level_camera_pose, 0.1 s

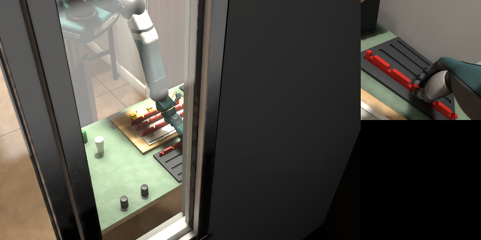R 26 1241 1285, 10 99 7, 60 0 -80, 4, tips 15 37 124, 24 56 125, 7 56 125. Base. Camera 1257, 1 66 75, 100 -1 0
R507810571510599507560500420004t500500500i500500500m500500500 B500500500

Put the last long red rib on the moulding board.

R506809571510599507560500420000t501510497i499495498m500495498
